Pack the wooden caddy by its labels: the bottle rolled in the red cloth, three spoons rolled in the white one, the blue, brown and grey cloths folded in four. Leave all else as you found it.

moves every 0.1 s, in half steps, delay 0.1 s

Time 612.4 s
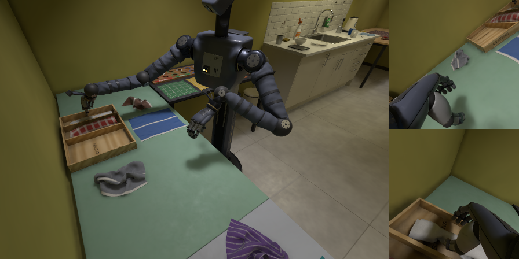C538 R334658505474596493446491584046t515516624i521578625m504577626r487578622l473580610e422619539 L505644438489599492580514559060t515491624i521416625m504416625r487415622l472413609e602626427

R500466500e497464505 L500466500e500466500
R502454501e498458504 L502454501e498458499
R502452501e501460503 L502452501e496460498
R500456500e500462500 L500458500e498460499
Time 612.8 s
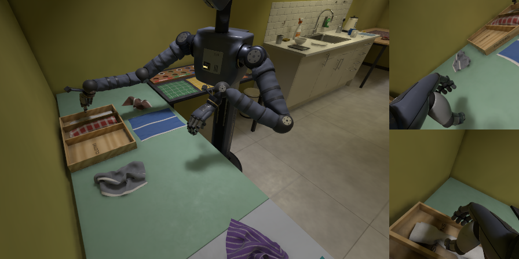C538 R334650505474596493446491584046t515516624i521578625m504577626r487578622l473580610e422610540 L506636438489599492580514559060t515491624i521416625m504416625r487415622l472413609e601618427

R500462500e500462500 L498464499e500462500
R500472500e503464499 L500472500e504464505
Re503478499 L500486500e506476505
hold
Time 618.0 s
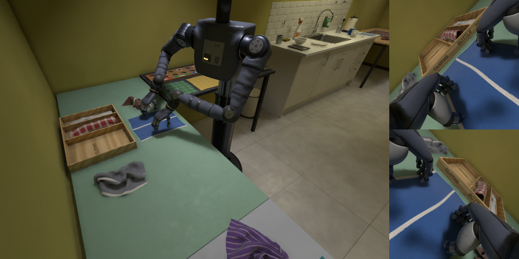C538 R430673525500600500433500426056t515511624i521582625m504582626r487583622l473585610e454599619 L454673487500600500595500532056t515488624i521417625m504418625r487417622l472415610e549630457

R502510501 L500510500
L500504500
R500502500
hold
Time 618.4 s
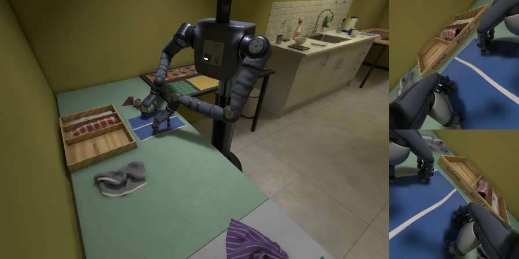C538 R430675525500600500433500426056t515511624i521582625m504582626r487583622l473585610e454600619 L454675487500600500595500532056t515488624i521417625m504418625r487417622l472415610e549630457

L500500500
hold
R500502500 L500502500
R500504500 L500506500
R500506500 L500508500
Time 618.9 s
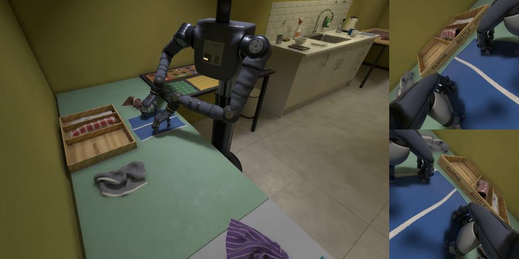C538 R430676524500600500433500426056t515511624i521582625m504582626r487583622l473585610e455601619 L454676487500600500595500532056t515488624i521417625m504418625r487417622l472415610e549630458

R502506501 L500506500
R502506501 L502508501
Lm500499500
hold
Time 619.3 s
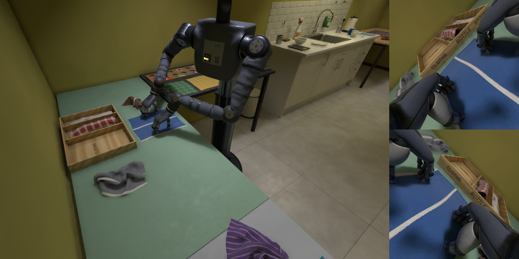C538 R430676524500600500433500426056t515511624i521582625m504582625r487583622l473585610e455601619 L453676487499600500595501532056t515489624i521418625m504418625r487417622l472415610e550630458

hold
Lm500499501
hold
Lt501500501
Rt501500500m501501500
Rt501505500i500496500m501496500r500496500l500497500 Lt501496500i500504500m500504500r500504500l500503500
Rt500506500i500495500m500495500r500495500 Li500505500m500505500r500505500l500504500
Ri500495500r500495500l500497500 Lt500496500i500505500m500505500r500505500
Rt500505500i500495500m500495500r500495500l500497500 Lt500496500i500505500m500505500r500505500l500503500
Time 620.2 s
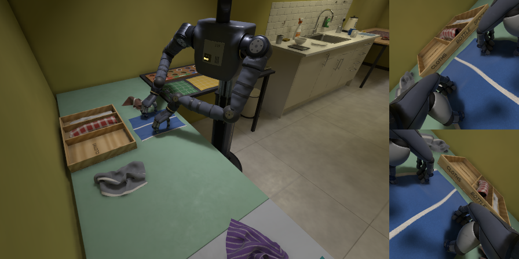C538 R430676524500600500433500426049t515515624i521579625m504578625r487579622l473582610e455601619 L453676487499600500595501532050t515486624i521421625m504422625r487422622l472419610e549630458

Ri500495500m500495500r500495500 Lt500496500i500505500m500505500r500505500l500503500
Rt500504500i500495500m500495500r500495500l500497500 Lt500495500i500505500m500505500r500505500l500504500
Rt500504500i500495500m500495500r500495500l500497500 Li500505500m500505500r500506500l500503500
Rt500504500i500495500m500495500r500495500 Lt501495500i500505500m500505500r500506500l500504500
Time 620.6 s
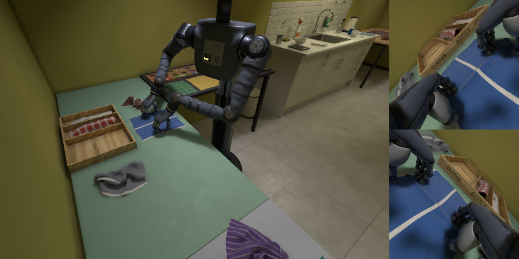C538 R430676524500600500433500426040t515518624i521574626m504572625r487572622l473578610e455601619 L453676487499600500595501532041t514483624i521426626m504428625r487428622l472423610e549630458

R499508502t500505500i500494500m500495500r500495500l500497500 Lt501495500i500506500m500505500r500506500l500504500
Ri499494500m500495500r500495500l500497500 Lt501495500i500506500m500505500r500506500l500504500
R501506503t500505500i499494500m500495500r500495500l500497500 Lt500495500i500506500m500505500r500506500l500504500
Rt501505500i499493500m500495500r500495500l500497500 L502510496t500495500i499506500m500505500r500506500l500504500
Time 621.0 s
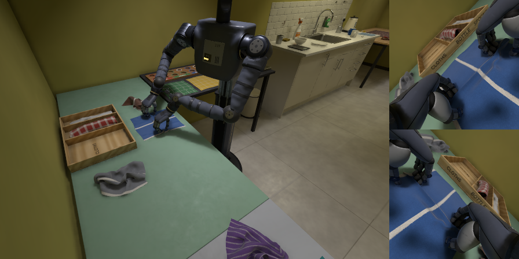C538 R430676524500600499433500426031t514522624i521569626m504566625r487566622l472575610e455601619 L453676487499600500595501532031t515478625i522431626m504434625r487436622l472428610e549630458

Rt501505500i500493499m500495500r500495500l500496500 Lt500495500i499507500m500505500r500506500l500505500
Rt500505500i500492499m500495500r500494500l500496500 Lt500495500i499507499m500505500r500506500l500505500
R500508504t500505500i500493499m500495500r500494500l500496500 Lt500494500i500508499m500505500r500506500l500506500
Rt500505500i500495500m500495500r500494500l500495500 Lt500494500i500507500m500505500r500506500l500506500
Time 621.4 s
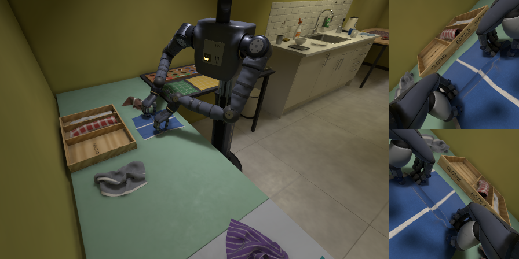C538 R430676524500600500433500426017t515528625i521560625m504559625r487558622l472569610e455601619 L454676487499600500595501532017t515472625i521439625m504441625r487444622l472435610e549630458

Rt500506500i500496500m500495500r500494500l500495500 Lt500494500i500505500m500505500r500506500l500506500
Rt500506500i500495500m500495500r500494500l500494500 Lt500494500i500506500m500505500r500506499l500506500
Rt500507500i500495500m500495500r500494500l500494500 L502510496t500493500i500507500m500505500r500506499l501506500
Rt500507500i500495500m500495500r500494500l500494500 Lt500493500i500507500m500505500l501506500
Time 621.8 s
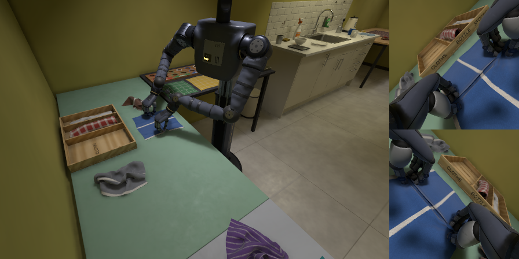C538 R430676524500600500433500426008t515532625i521556626m504554625r487552622l472563610e455601619 L453676487499600500595501532007t515467625i521443627m504446626r487451621l472442610e549630458

Rt500507500i500495500m500495500r501495499l501494499 L504510497t500493499i500509498m500506499l500506500
Rt500508499i500494499m500495499l501493499 Lt500493500i499508498m500506500l500506499
R497508501t500504499i500494499m500495500l500494500 Lt500493500i499505499l500506499
Rt500507498i499497499m500499499l500492500 Lt500493498i499507498m500502499
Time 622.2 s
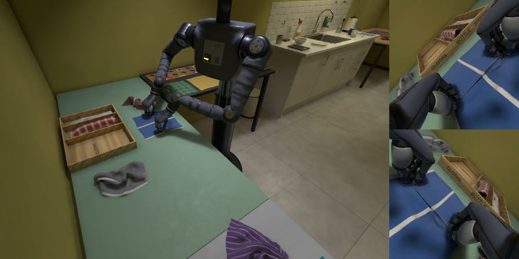C538 R430676524500600500433500426001t515534626i522551626m504549626r488547621l472554609e455601618 L453676487499600500595501532000t515463626i521448626m504451627r487453621l472450609e549630458

Rt501512497i499495498m500498499 Lt501487496i499510497m500504498
Rt501517495i499493497m500498498 Lt501484494i499511496m501505497
R498508504t502518495
Rm500496499
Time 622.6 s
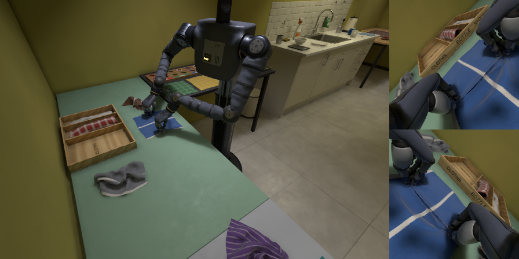C538 R430676524500600500433500426000t514535626i521549625m504550626r488547621l472549609e455601618 L453676487499600500595501532000t515464626i522450626m505451626r487453621l472452609e549630458

Rm500495498
R498504504t502522493i499492497m501494498 L504508497t501479493i498512495m500506497
R498496504502498501500t503530489i498487495m501492496 L504500497t502472489i498515493m500508496
R499484502t503530488m501491496 L502488496499500497500t503471488i498516493
R498468499501500503500t503530488 L503472495
